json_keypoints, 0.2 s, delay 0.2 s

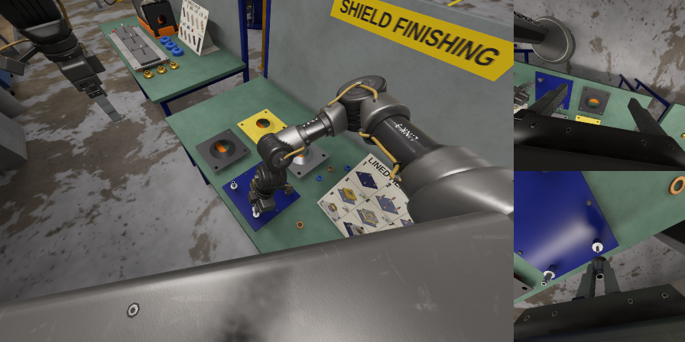R 361 -53 124, -4 20 -98, -99 -17 0, 15. L 578 301 463, 0 0 -100, 86 50 0, 110. Base. Head -10 58. Camera 118 -12 772, 52 -9 -85, -17 -98 0
{"right": {"points": [365.3, -77.5, 241.3, 377.9, -50.4, 123.8, 343.6, -56.3, 123.9]}, "left": {"points": [577.9, 301.3, 583.0, 633.9, 334.0, 462.9, 521.5, 268.7, 463.1]}, "base": [0.0, 0.0, 0.000], "head": [-0.174, 1.012]}

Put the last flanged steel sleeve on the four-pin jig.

{"right": {"points": [365.5, -78.1, 227.4, 370.9, -52.2, 110.0, 351.2, -55.6, 110.0]}, "left": {"points": [577.9, 301.3, 583.0, 633.9, 334.1, 462.9, 521.5, 268.8, 463.1]}}
